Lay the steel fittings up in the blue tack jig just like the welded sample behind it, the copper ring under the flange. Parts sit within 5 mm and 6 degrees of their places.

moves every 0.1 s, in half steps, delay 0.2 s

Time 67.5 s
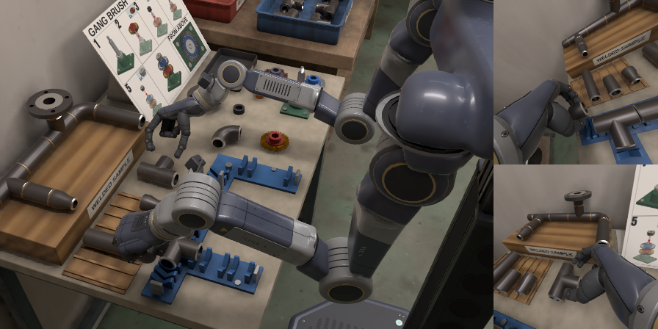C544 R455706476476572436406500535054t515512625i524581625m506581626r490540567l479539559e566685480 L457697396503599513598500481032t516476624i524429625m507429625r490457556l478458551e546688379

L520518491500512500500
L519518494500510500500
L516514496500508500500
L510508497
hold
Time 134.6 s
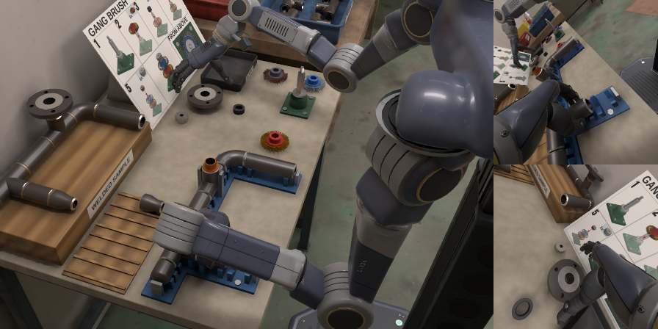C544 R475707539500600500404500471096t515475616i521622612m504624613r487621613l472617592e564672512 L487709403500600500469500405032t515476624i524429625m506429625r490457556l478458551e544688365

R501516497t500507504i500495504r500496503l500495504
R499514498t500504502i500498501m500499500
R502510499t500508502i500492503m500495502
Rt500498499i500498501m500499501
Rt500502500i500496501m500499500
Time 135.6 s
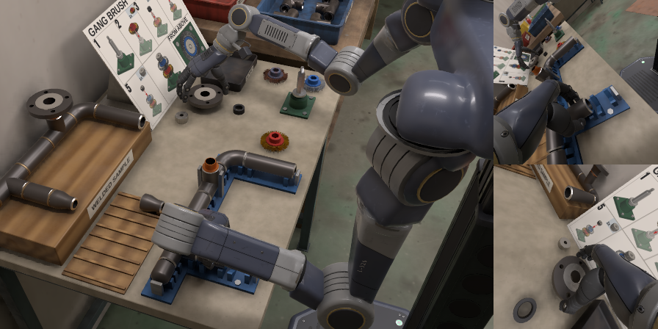C544 R475713539500600500404500471096t515490622i521605623m504610622r487613618l472610598e564673511 L487710403500600500469500405033t515477624i524429625m506429625r490457556l478458551e544688365

Rt500499500
R502500499t500504501m500499500r500497502l500497502 L502502499t500487497i499506499m500506498
R502502499t500511503i500496501m500497500 Lt500501500i500501500m500501500
Rt500506503i500496503m500495503r500495503l500496503 Lt500501500i500498500m500498500
Rt500502502i500497502r500495502l500497502 Lt500502500i500497500m500497500
Ri500497502m500497502r500494501l501496503 L502498499t500499500i500499500m500499500
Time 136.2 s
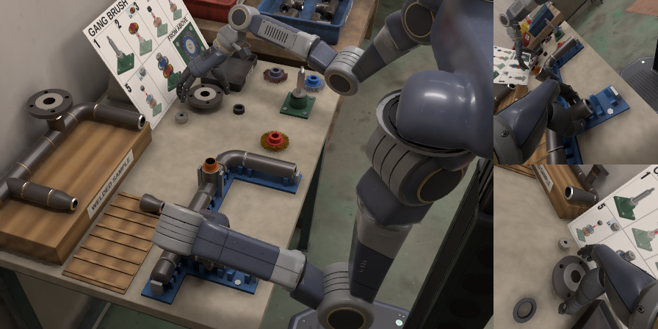C544 R475713539500600500404500471096t515488622i521610621m504611622r487610620l472607600e564673510 L487710403500600500469500405035t515479624i524429625m506429625r490457556l478458551e544688365

Rt500504501i500493502m500495501r500495500l501496502 Lt501500500i500498500m500498500
Rt500504501i500498500m500498500r500497500 Lt500505500i500495500m500495500r500502503l500502502
Rt500515504i500494502m500496501r500497500l500498501 Lt500506500r500503504l500501503
R502500499t500528505i500488503m500494501 Lt500505500m500497500r500502506l501502506
Rt501537504i500484503m500491501 Lt500501500r500500504l500500504
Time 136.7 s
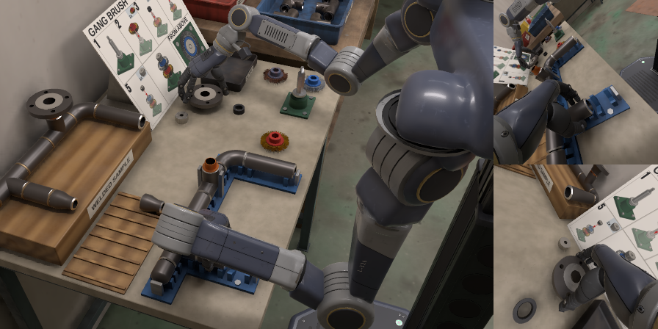C544 R475713539500600500404500471096t515488623i521603625m504605625r487603621l473599605e564673510 L487710403500600500469500405044t515482624i524424625m506424625r490458558l478459552e544688365

Rt500532504i499485503m500494501 Lr500500503l500500502
Rt500525503i499486503m500493500r500496500l499500500 Lt500499500r500500502l500500502
Rt500517503i499489502m500495500 Lr500500502
Rt500519503i499488503m500494500 Lr500500502
Rt500532503i499482503m500491500r500499500 Lr500500502l500500501
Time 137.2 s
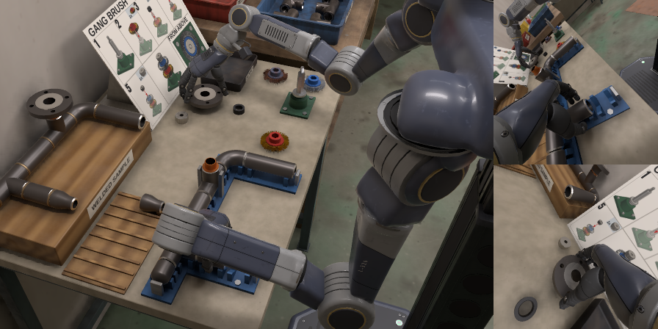C544 R476713539500600500404500472096t515492624i521603625m504602626r487599621l472597606e564673511 L487710403500600500469500405048t515485624i524422625m506422625r490460564l478460557e544688365

Rt500538503i499480504m500491501
Rt500539503i499479503m500490501r500499500l500501500
Ll501501501
Rt500538502r500494501
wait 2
L502488499
L500476500
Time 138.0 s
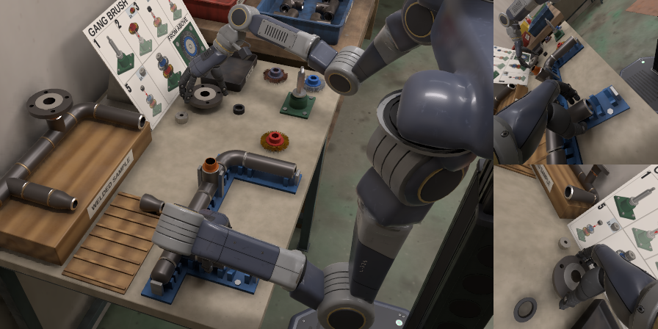C544 R475713539500600500404500472095t515492624i521601626m504601626r487597621l472597606e564673511 L487710403500600500469500405048t515485624i524422625m506422625r490460566l479461560e544688365

L500464500
L498456501
L495460507
L486468517
L470476533500504500500
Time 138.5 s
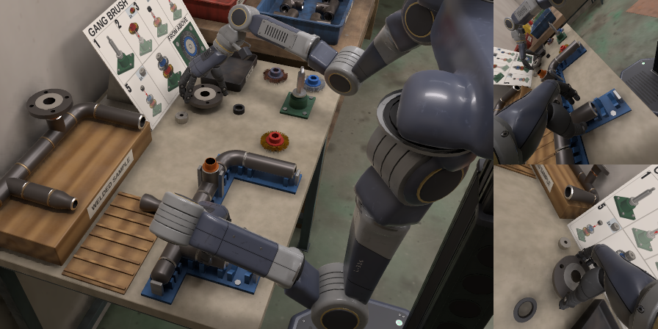C544 R475713539500600500404500471094t515492624i521601626m504601626r487597622l472597606e564673510 L487703403500600500470500405048t515485624i524422625m506422625r490460566l479461560e540687364

Rt499538502m501490500r501496501 L454484549
L445490558500504500500
L440494561500506500500t500498500i499501500m500501500
L437494563500506500500t500499500
L437494563501506502500i500501500
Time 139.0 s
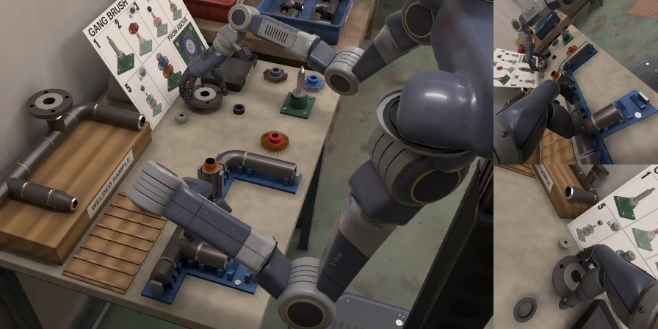C544 R475713539500600500404500471094t515491624i521600626m504601626r487597622l472597606e564673510 L477697414500600500467500406048t515485624i524422625m506422625r490460566l479461560e526682364

L438492565501506502500
L438492565503506501500
R499500498500498500500 L446500555
L459510541501502502500
Rt498538503r501497500 L473518529
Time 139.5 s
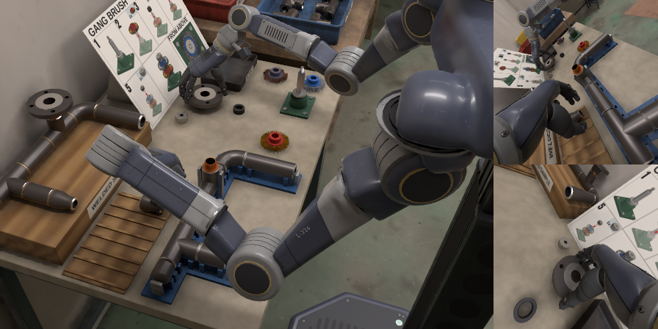C544 R475713539500600500404500472094t515491624i521600626m504601626r487597622l472597606e564673510 L460695431501600499461500408046t515484624i524423625m506423625r490460566l479461560e507670372

L481524520501502502500t500499500m500501500
L486532512
L488538511
L491534509
L497526506
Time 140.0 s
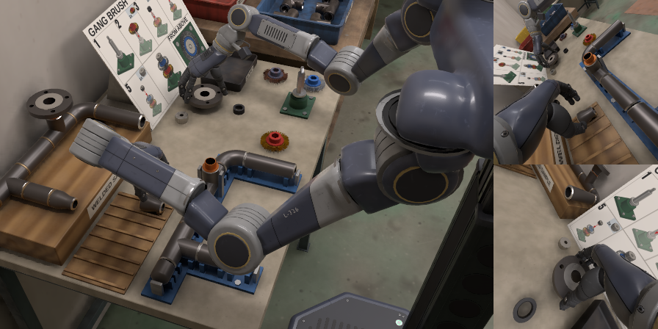C544 R475713539500600500404500471095t514491624i521600626m504601625r488597622l472597606e564673511 L452701439500600500460500409045t515483624i524423625m506424625r490460566l479461560e501664378

L499514503
hold
hold
hold
Rt500538503i498482503m501490501r500496501
L502500499
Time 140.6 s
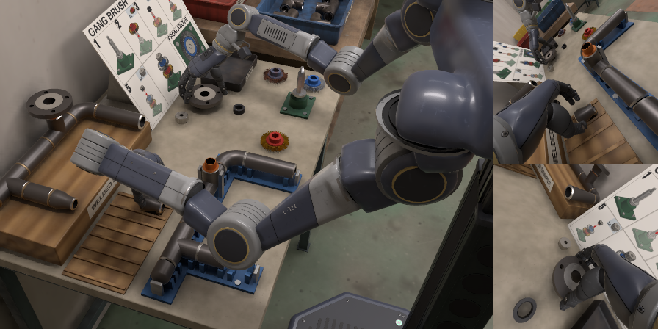C544 R475713539500600500404500471095t514491624i521601626m504601626r488597622l472597606e564673511 L451707441500600500460500408045t515483624i524423625m506424625r490460566l479461560e501664380

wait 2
L503506496t500499500
L503514496500502500500i500501500
L503518496
L503520496500502500500
Rt501537503i498481503r501497500 L501520497
L500518500
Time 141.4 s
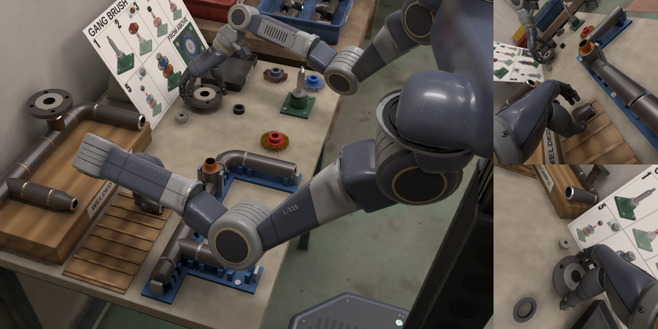C544 R475713539500600500404500471095t514491624i521601626m504601626r487597622l472597606e564673511 L451710441500600500459500409044t515482624i524424625m506424625r490460566l479461560e502664380

L500514500
L502514499
hold
hold
Lt500496500i500504500m500504500
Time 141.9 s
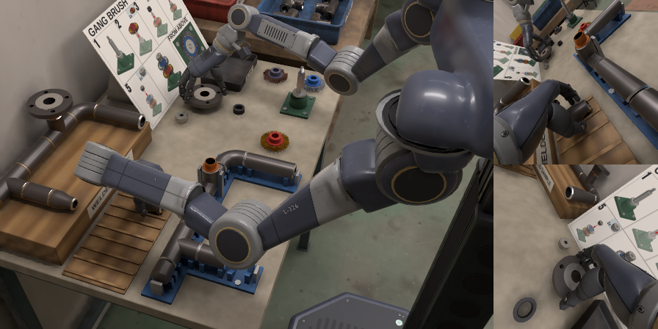C544 R475713539500600500404500471095t515491624i521601626m504601626r488597622l472597606e564673511 L451714441500600500458500409043t515482624i524424625m506424625r490460566l479461560e502665380

Lt500488500i500512500m500512500
Li500512500m500512500
Lt500494499i499502500m500502499l500500499
Lt501482495i499503498m500507496r500500497l500500498
Lt503470489i498509496m499513493l501500497
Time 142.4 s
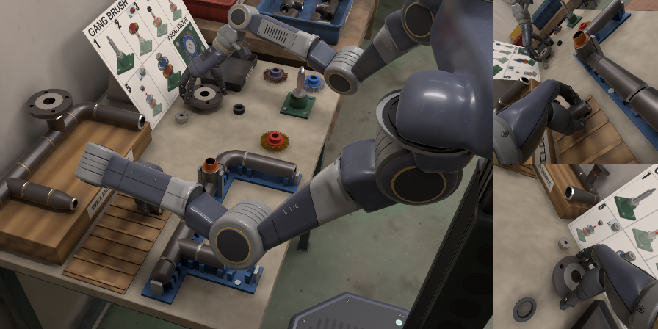C544 R475713539500600500404500471095t515491624i521601626m504601626r488597622l472597606e564673511 L451715441500600500458500409031t515477625i524432626m506430627r490460566l479461560e502665380

Lt503470489i498512496m499516494r500500497
Lt502469488i498516495m499520493r500500497l501499497
L502498499
Lr500500497l500500498
Lt501472490i499514496m500518493r500499497l500500498
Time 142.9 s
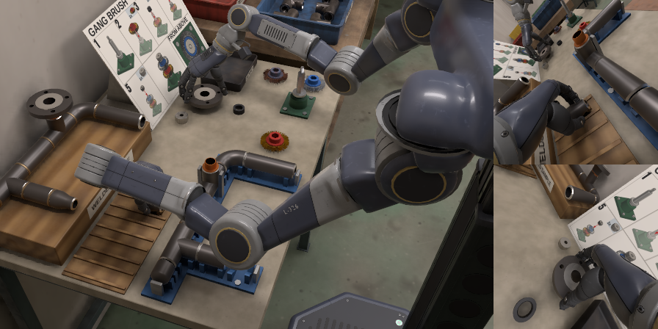C544 R475713539500600500404500471095t515491624i521601626m504601626r488597622l472597606e564673511 L451715441500600500458500409028t516473624i523432625m505429625r490460562l479461556e502665380

Lt500479493i499510497m500514495l500500498
Rt502536503m500489501r500496501 Li499510498r500499497l500499498
Ll500499498
R502498499 L501494497t501478493r500499498
R502496499 L501488497
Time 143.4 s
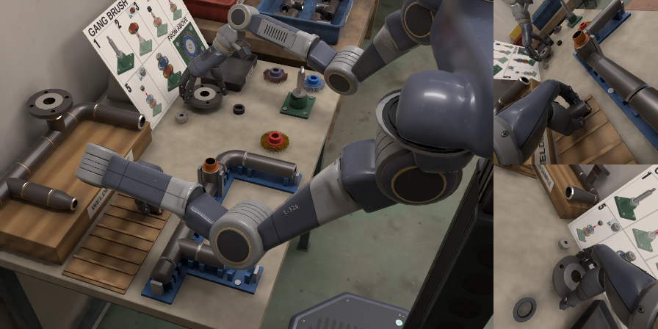C544 R475713539500600500404500471095t515491624i521601626m504601626r487597622l472597606e564673511 L451715441500600500458500409029t515474624i523432625m505429625r490459558l479460552e502665380

R501492497 L501480497r500499499l500499499
R501490497 L503474498
R501488497 L504466495
R501486497 L504462495t501474492i499511497m500516495r500499499
R501486497t499535502m501489500r501497500 L504466495t502471490i499513496m500518494
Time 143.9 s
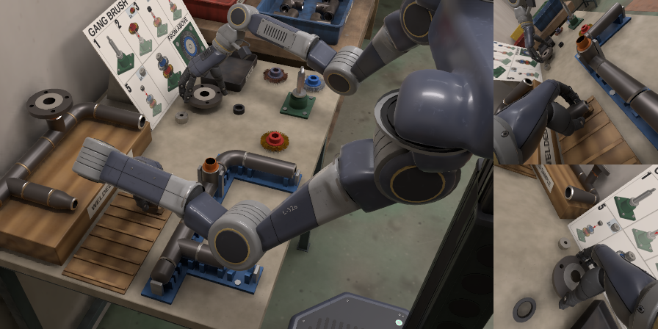C544 R475713539501600500404500471094t516492624i521601626m504601626r487597622l472597606e564673511 L451711441500600500458500409029t515474624i523432625m505429625r490458556l478458551e502665380

R502488499 L504474495t502468488i498515496m500519493e490490494
R502490499 L503484496
Rt501522497i501486499m500495499r500497500l500498501 Li498514496
Rt501507498i501490499l500497501
Rt501514494i501477496m500481498r500499500l500493503
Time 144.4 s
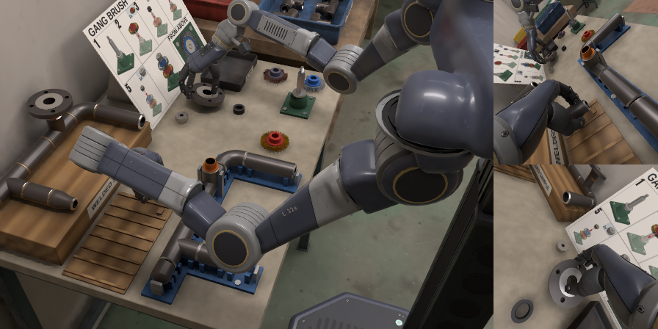C544 R475709539499600500404500471056t515521627i520590628m504592626r488594622l472597606e564672511 L451704440500600500458500409028t514474624i523433625m506429626r490457555l478458551e501664378

Rt501507496i500481497m500484499l500487502 L503498501
Rt500502497i500485498m500488499l500482502
Rt499475501i500511500m500509501r500495499l501500500
Rt499465501i500525500m500520501r500503499l501511498
Rt500471501i500526499m500519500r500506500l501515497
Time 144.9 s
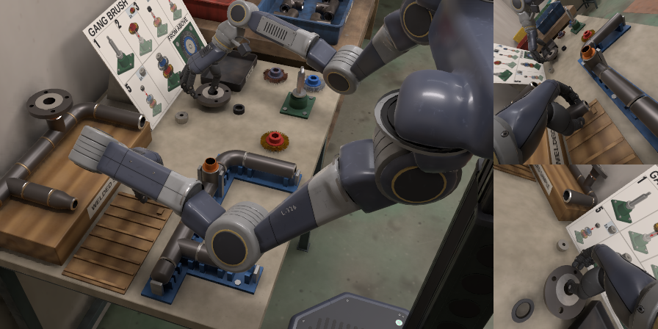C544 R475710539500600500404500471032t516528623i521574625m504576624r488592622l472580610e564672511 L451705440500600500458500409028t514474624i523433625m506429626r490457555l478458551e501664378

Rt501480499i500513499
Rt501485499i500502500l499506498
Rt501488498i500498501m500501500
hold
Rt500492498i500499500 L503498496
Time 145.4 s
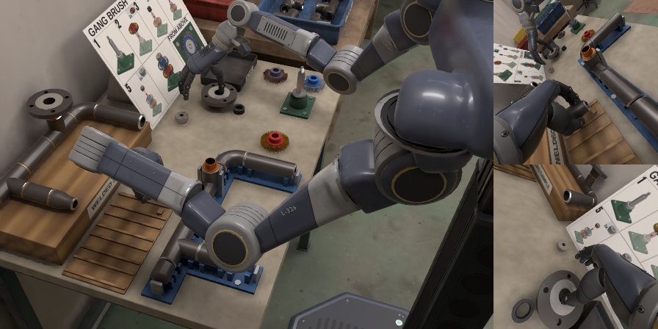C544 R475710539500600500404500471086t515498625i521599625m504597625r488597622l473597606e564672511 L451705440500600500458500409028t514474624i523433625m506429626r490457555l478458551e501664378

hold
Rt500495499
Rt500497499
Rt500498499 Lt504468488m499519492
R503494498 L505492497
R503488498t500499499i500499500m500499500l500499501 L510482492
